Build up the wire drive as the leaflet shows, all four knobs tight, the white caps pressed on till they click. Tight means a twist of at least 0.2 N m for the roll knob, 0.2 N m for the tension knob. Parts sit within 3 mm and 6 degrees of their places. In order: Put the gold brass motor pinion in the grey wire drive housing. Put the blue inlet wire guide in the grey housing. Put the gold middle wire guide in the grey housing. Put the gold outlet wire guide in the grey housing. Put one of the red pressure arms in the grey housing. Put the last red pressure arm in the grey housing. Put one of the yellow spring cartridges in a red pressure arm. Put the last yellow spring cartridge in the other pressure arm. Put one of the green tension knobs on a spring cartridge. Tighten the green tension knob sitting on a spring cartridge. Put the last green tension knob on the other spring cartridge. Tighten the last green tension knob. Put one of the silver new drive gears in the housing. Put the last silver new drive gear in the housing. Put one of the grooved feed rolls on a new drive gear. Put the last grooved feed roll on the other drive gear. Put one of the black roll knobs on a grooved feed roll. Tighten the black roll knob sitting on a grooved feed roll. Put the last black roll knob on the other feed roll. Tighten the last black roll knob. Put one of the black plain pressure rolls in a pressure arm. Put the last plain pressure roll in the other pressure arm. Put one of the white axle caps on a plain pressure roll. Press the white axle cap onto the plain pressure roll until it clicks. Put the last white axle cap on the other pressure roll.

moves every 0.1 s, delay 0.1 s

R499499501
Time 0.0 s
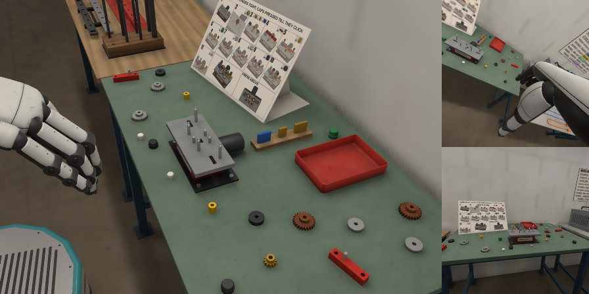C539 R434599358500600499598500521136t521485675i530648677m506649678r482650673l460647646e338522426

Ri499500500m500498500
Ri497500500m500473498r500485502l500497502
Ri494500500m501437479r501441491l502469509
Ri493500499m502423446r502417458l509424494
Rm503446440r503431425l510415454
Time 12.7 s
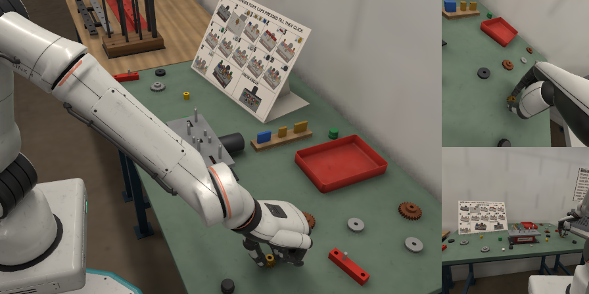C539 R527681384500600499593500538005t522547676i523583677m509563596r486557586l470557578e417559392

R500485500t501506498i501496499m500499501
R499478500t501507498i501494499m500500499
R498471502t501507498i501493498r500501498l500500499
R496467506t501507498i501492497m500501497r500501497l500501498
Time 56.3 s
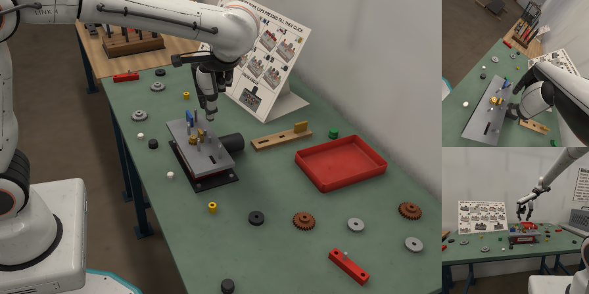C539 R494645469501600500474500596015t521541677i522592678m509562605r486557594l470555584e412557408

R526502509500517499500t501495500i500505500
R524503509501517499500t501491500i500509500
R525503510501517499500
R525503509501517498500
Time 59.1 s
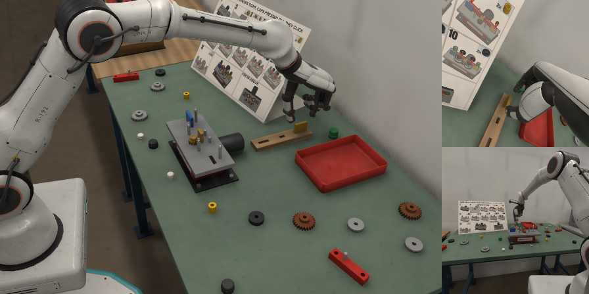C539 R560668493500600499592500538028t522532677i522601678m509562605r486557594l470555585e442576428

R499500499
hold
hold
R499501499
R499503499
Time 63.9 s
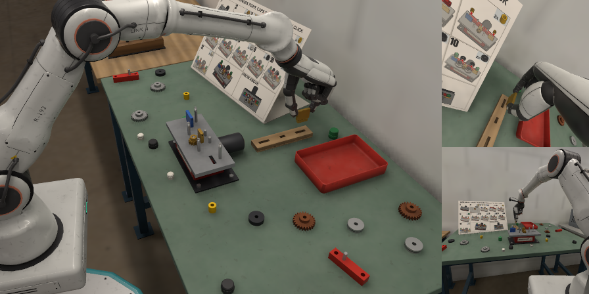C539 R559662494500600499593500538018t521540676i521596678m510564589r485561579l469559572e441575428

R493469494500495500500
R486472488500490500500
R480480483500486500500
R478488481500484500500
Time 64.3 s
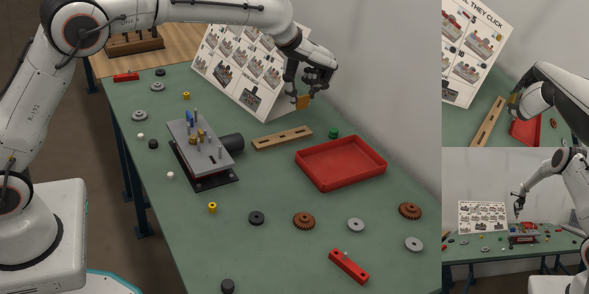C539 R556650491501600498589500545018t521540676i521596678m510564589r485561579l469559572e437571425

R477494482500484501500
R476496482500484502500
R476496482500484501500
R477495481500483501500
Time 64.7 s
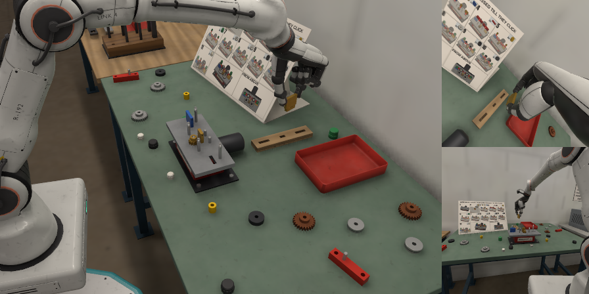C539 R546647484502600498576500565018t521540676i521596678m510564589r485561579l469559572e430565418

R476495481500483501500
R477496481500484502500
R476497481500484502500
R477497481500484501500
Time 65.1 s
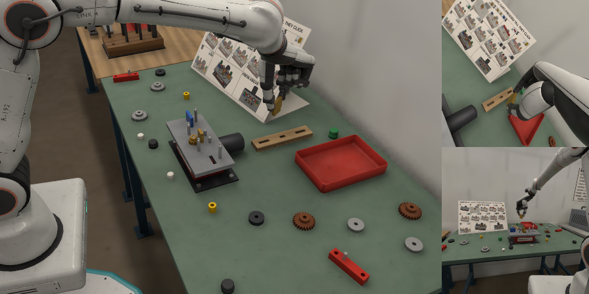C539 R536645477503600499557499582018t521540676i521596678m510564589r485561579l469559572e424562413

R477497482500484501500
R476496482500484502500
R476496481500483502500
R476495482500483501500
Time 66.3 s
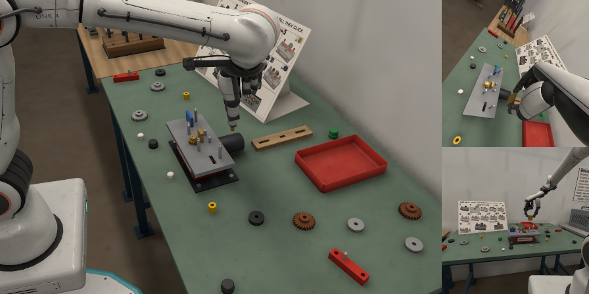C539 R506640455504600501486499599018t521540676i521596678m510564589r485561579l469559572e414557405

R479500482499485501500
R483512485498488502500
R488526489498491502500
R493533494499495502500
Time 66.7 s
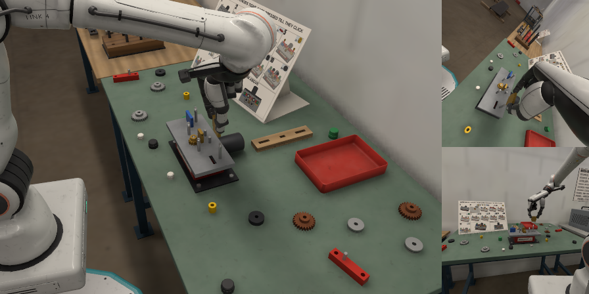C539 R497641449505600502465499594018t521540676i521596678m510564589r485561579l469559572e412557404

R497531497
R500525498
R500519499
R499511499
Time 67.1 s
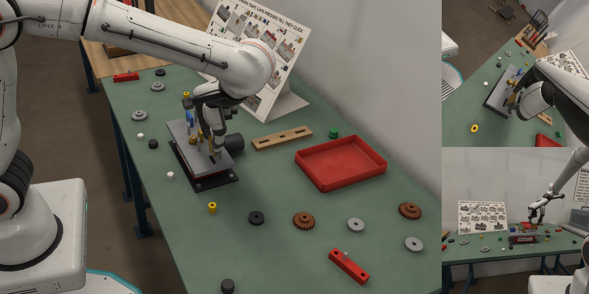C539 R496655447503600502461500592018t521540676i521596678m510564589r485561579l469559572e416558404

R498504500
R498501500
hold
R500499499
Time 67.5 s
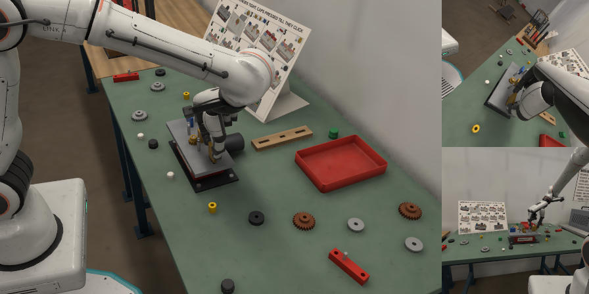C539 R495659447503600502461500592018t521540676i521596678m510564589r485561579l469559572e417558404

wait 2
R499499500
R499500500
R499500500
R499500500
R499501500
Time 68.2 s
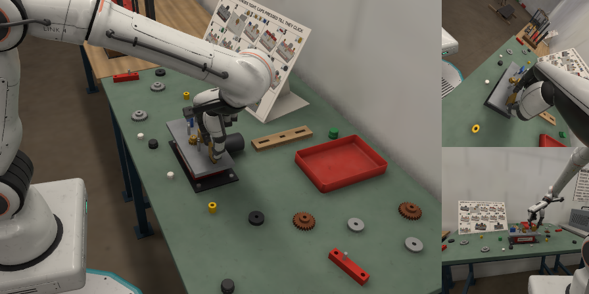C539 R496659447503600502461500592018t521540676i521596678m510564589r485561579l469559572e417558404

R500501500
R500501500
hold
R499501500
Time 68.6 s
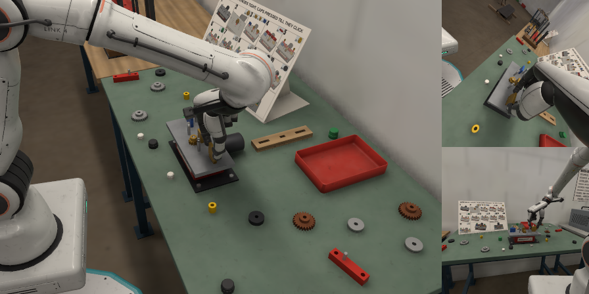C539 R496659447503600502461500592018t521540676i521595678m510564589r485561579l469559572e417558405

hold
R499500500
hold
hold
R499500499
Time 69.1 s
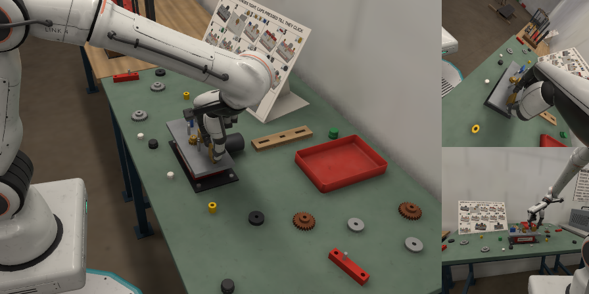C539 R496660448503600502461500592018t521540676i521595678m510564589r485561579l469559572e418559405

R499501499
R499501499
R499501499
R499502499
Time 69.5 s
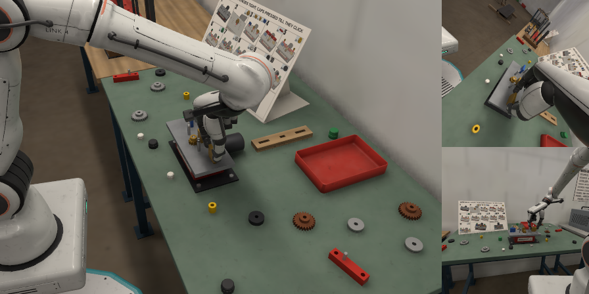C539 R496661447503600502461500592018t521540676i521595678m510564589r485561579l469559572e418559405

R499502500
R499501500
R499501500
hold
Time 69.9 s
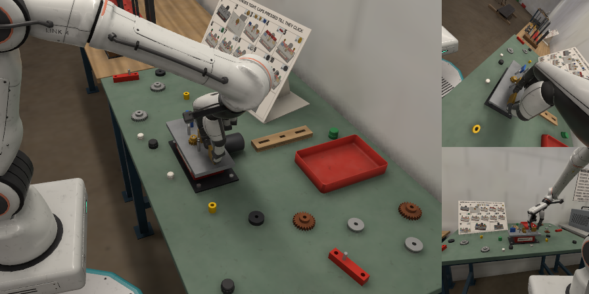C539 R495662447503600502461500592018t521540676i521595677m510564589r485561579l469559572e418559405

hold
R499502500t500509498i501492498
Rt500501500i500499500
Rt500499500i500501500
Rt500499500i500502500
Rt500499500i500502500
Rt500498500i500503500
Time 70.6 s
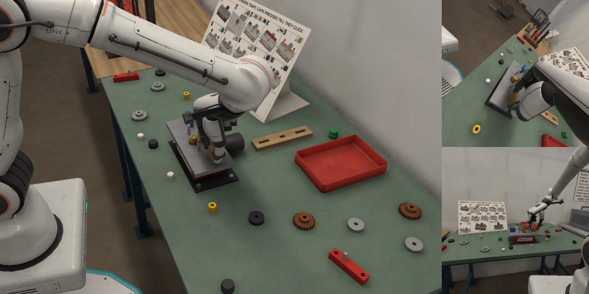C539 R495662447503600502461500592022t521537677i521597677m510564589r485561579l469559572e418559405

Rt500497500
Ri500501500
Rt500497500m500499505r500498503l501498503
Rm500498510r500499505l500498505
Rm499497511r500497510l501497508
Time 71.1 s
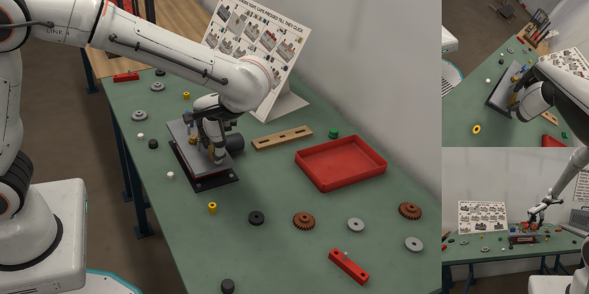C539 R495662448503600502461500592026t521534677i521600678m510564590r485561580l469559573e418559405

Ri500501501m499500504
Rm500500503r500501505l500500504
Rm500500503r500500503l501500502
Rm500499505r500500503l501500502
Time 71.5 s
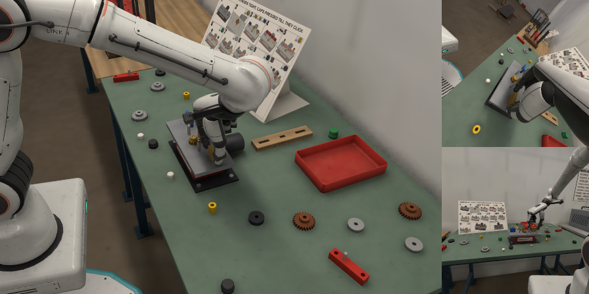C539 R495662448503600502461500592027t521533677i521601678m509562599r485558590l469556581e418559405

R500496499m500500503l501500502
R500491499m500501503r500499502l500500502
R499485499
R499479500l500499501
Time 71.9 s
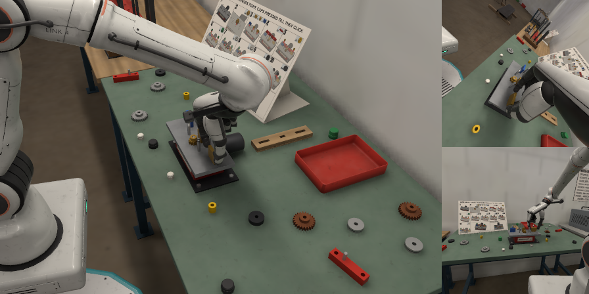C539 R496661447503600502461500592027t521533677i521601679m509561604r486558593l470556583e418559405

R502472498500501501500
R507466494500504501500
R516472485499508501500
R524487477499513503500
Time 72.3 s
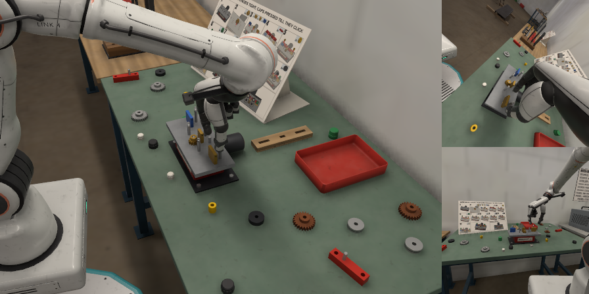C539 R497649446503600502463499593027t521533677i521601679m509562605r486557594l469555584e415558404

R530500472499516504500
R532504470499517503500
R531504470499516502500t500505500i500493500
R530504469500516502500
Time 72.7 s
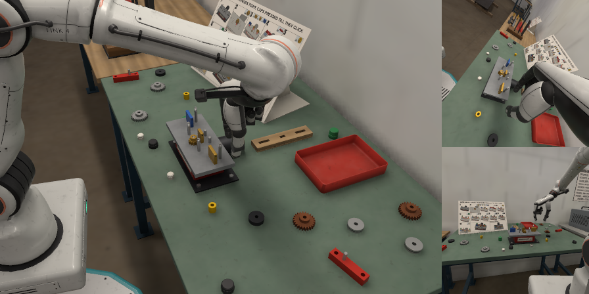C539 R509646435498600500485499599027t521533677i521601679m509562605r486557594l469555584e421560401

R531504469500517502500t500505500i500494499
R532504469499517502500t501505499i501494498m500500499r500500499
R531503470499517501500t500501500i500499500m499500500r501500500
R530504470500516501500r500500501
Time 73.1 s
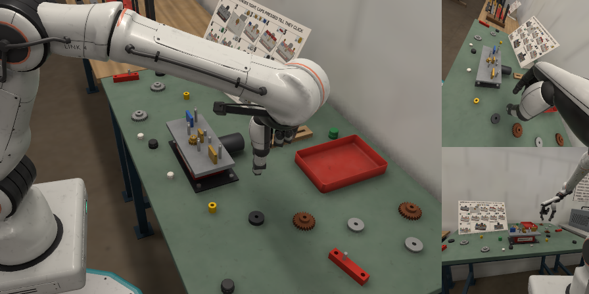C539 R523648422493600501510499600017t521539677i522593678m509562605r486557593l469555584e429563397

R530504470500516501500m500500501r500500501
R530504470500517502500
R531504471500517501500
R532505471500517501500
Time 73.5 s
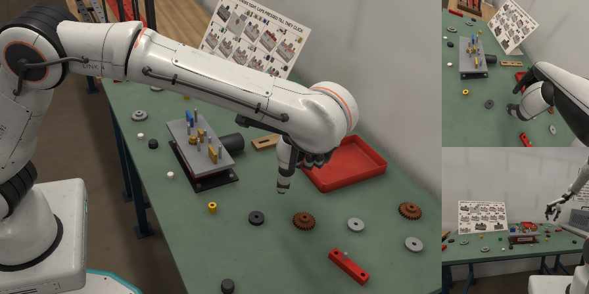C539 R536649409489599504534500594018t521539677i522594679m509562605r486557594l470555584e437568392

R531504471500517501500
R531504469501517501500
R530505469501516501500
R530506468501516501500
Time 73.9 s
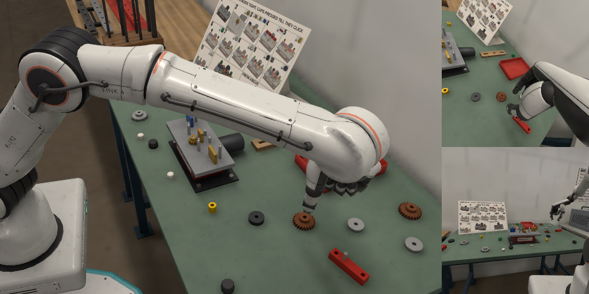C539 R550651396487599508557500582018t521539677i522594679m509562605r486557594l470555584e445575386

R530512470501516500500
R529522473501516500500
R523531480501512500500
R514535489500507499500
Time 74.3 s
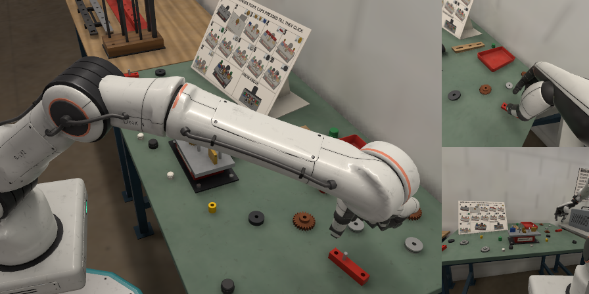C539 R563657383486598514575501567018t521539677i522594679m509562605r486557594l470555584e453584380

R506533496500504499500
R501527500
R499519500
R499511501499500498500
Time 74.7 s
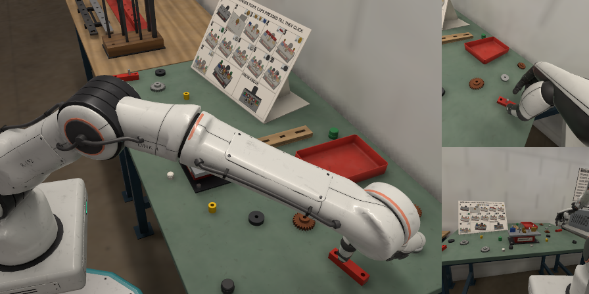C539 R567671380487598516579501561018t521539677i522594679m509562605r486557594l470555584e457589378

R499505500
hold
hold
hold
hold
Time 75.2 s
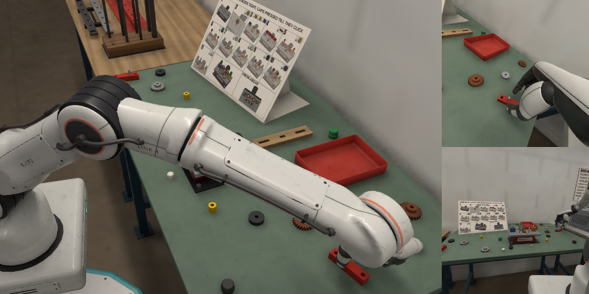C539 R567674380488598515579500561018t521539677i522594679m509562605r486557594l470555584e457588378

R499499501
R499499502
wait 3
R498501501
R498503501
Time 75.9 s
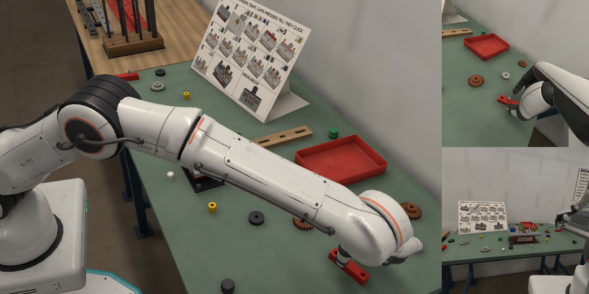C539 R567674381488598515579500561018t521539677i522594679m509562605r486557594l470555584e457588378

R499505500
R499506500
R499508500
R499509500
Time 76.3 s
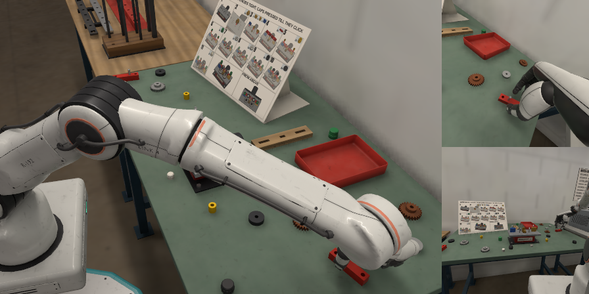C539 R567676381488598515579500561018t521539677i522594679m509562605r486557594l470555584e457589378

R499509500
R499507500
R499504500
R499502500
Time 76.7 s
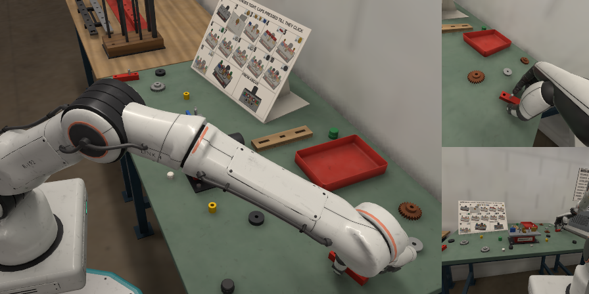C539 R567681381488598515579500561018t521539677i522594679m509562605r486557594l470555584e458590378

hold
hold
hold
Rt500506500i500493500
hold
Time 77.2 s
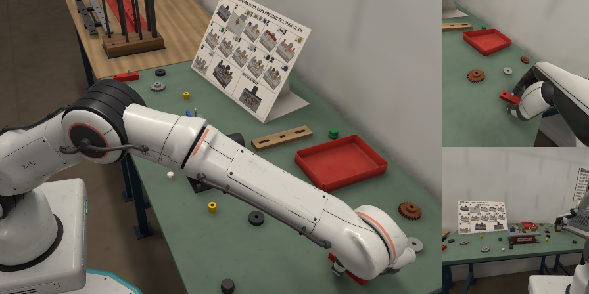C539 R567681381488598515579500561018t521539677i522594679m509562605r486557594l470555584e458590377

Rt500505500i500493500
Rt500505500i501493500
Rt500504500i501493500
Rt500505500
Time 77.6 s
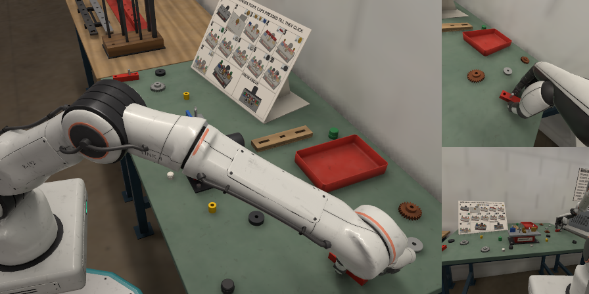C539 R567681381488598515579500561006t521546677i522585679m509562606r486557594l470555584e458590377

Rt501504499i501493498r500500499
Rt501513496i502485495m500500496r500500496l501501497
Rt502521492i504478491m500499495l501501496
Rt502523492i504477491r500500496
Rt502524492i504477491m500500495r500500496l501501496
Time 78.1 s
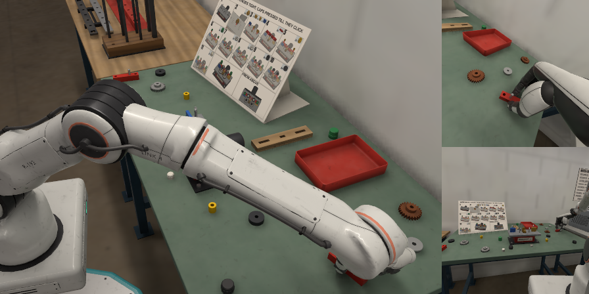C539 R567681381488598515579500561004t521547677i523582679m509562602r486557591l470556582e458590377

Rm500500495r500500496
Rr500501496l501501497
Rm500500496r500501496l500501497
Rm500500496r500501496l500501497
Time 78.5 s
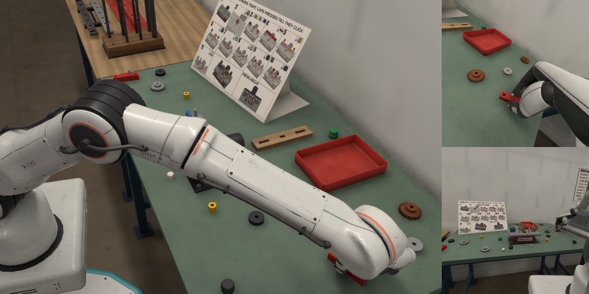C539 R567681381488598515579500561003t521547676i523582678m509561597r486557586l471557578e458590377

R499496501
R499492501m500500496r499501497l500501497
R499486500
R499480500m500501497r500502498l499501498
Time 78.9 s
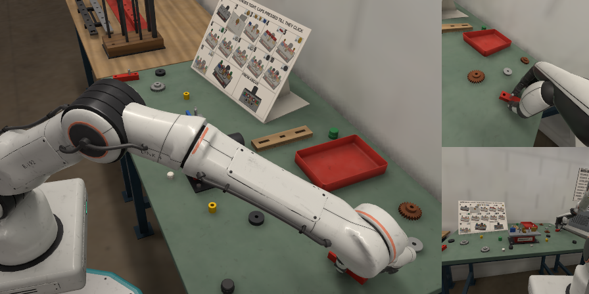C539 R567680381488598515579500561003t521547676i523582678m509562593r486558582l470558574e458590378

R499473500
R498467501t503524493m500502498r500502499
R496462503
R494458506
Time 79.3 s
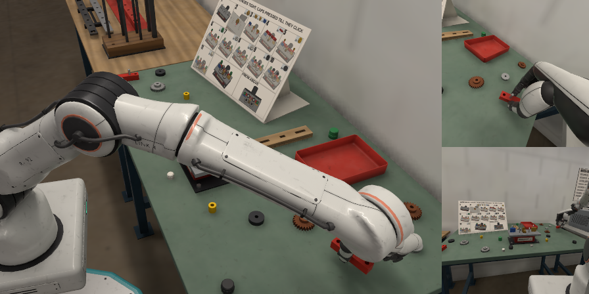C539 R567670381488598515579500561004t521547676i523582678m509563589r486560580l468559572e455587378

R489459512500501501500
R483464519500502501500
R477473525500503500500
R473481529500503500500
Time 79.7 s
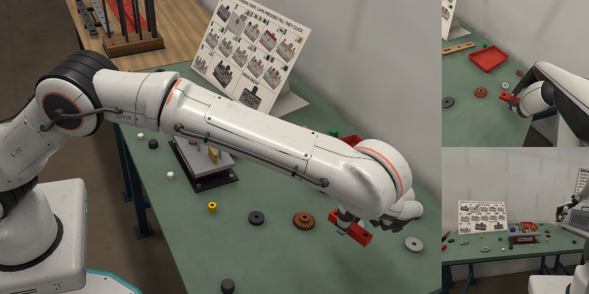C539 R562653386488598515580500560005t521547677i523582678m509564589r486561580l468559572e449579382

R470488531500503501500
R470492533500504501500
R469494533500504500500
R468495533500503500500
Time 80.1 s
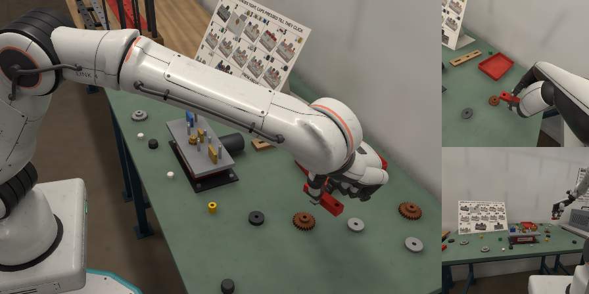C539 R551647399489598516584500555005t521547677i523582678m509564589r486561580l468559572e434566390

R468496533500503501500
R470495533500504501500
R469496533500504500500
R468496533500503500500
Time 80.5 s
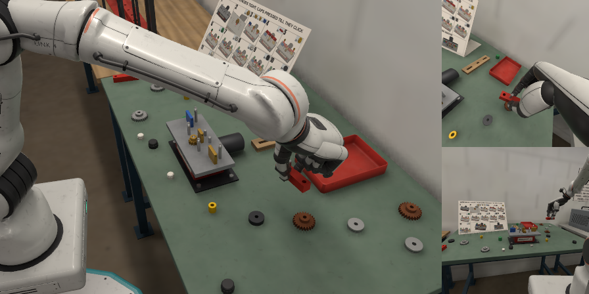C539 R538646414490598516587500550004t521547677i523582678m509564589r486561580l468559572e418559397

R468497533500503501500
R469497533500503501500
R470497532500503500500
R469496532500503500500
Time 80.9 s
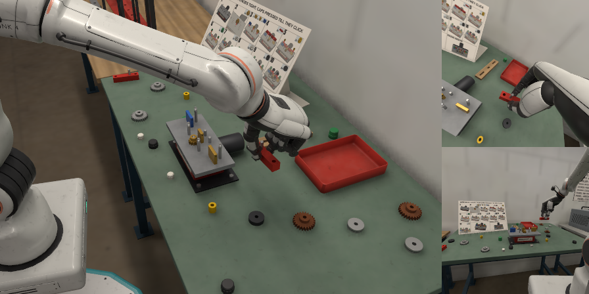C539 R524645429491598516589501545004t521547677i523582678m510564589r486561580l468559572e403555400

R469496531500503500500
R470495531500504501500
R470496531500504501500
R470497532501503500500t504524492i504478492r499501499l501500500
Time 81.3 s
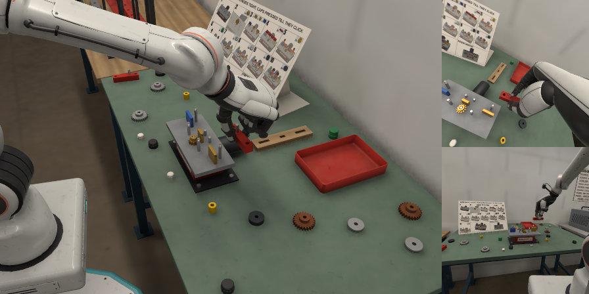C539 R511644443492598516592501539004t521547677i523582678m509564589r486561580l468559572e389554401

R472501529501503500500
R478508522
R485514515500501501500
R493516506
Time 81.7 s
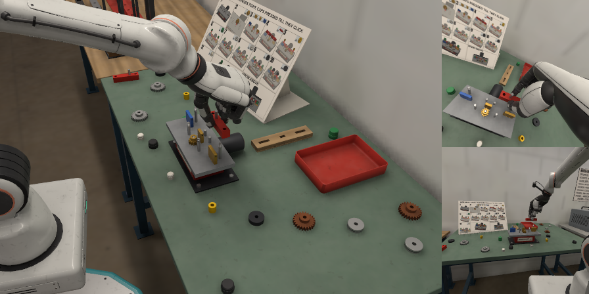C539 R500645456494598517594500535004t522548677i524582679m509564589r485561579l469559572e380555398

R497514501
R499508499
R500503499501500500500
hold
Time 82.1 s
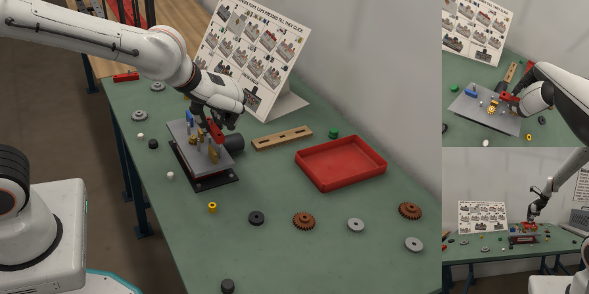C539 R498651457493598517594501535004t522548677i524582679m509564589r485561579l469559572e380555398

hold
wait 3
R500500499
hold
R500499499
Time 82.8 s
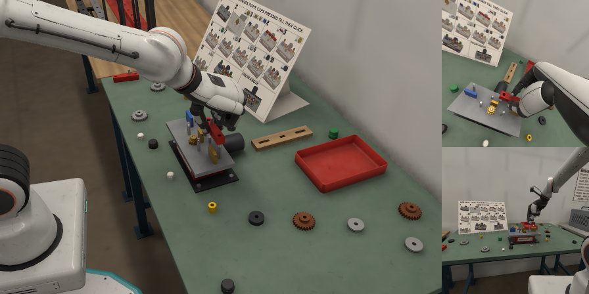C539 R498651457493598517594501535004t522548677i524582679m509564589r485561579l469559572e381555398

hold
R500499499
hold
R500500499500501500500t505524492
R501500499
R501500499499501500500
